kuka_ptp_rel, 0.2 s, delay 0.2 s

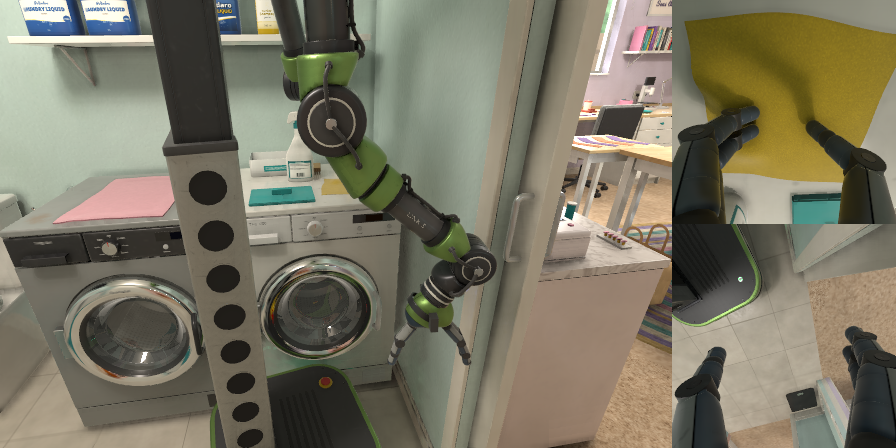R joints 21 -6 57 0 -86 0, 253 -287 731, 7 -3 -100, 94 -34 8, 126, tips 0 -75 146, 12 74 147, -12 74 147. L joints 47 16 56 17 -109 25, 371 484 869, 0 -1 -100, -31 -95 1, 51, tips 0 33 145, 12 -35 146, -12 -35 146. Torso joints 838. Base. Camera -101 -761 1282, 29 87 -41, 95 -33 -2

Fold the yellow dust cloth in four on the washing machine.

L: PTP_REL {A1 -0.07, A2 -0.35, A3 1.10, A4 0.12, A5 -0.70, A6 0.30}
L: GRIP(49.4)
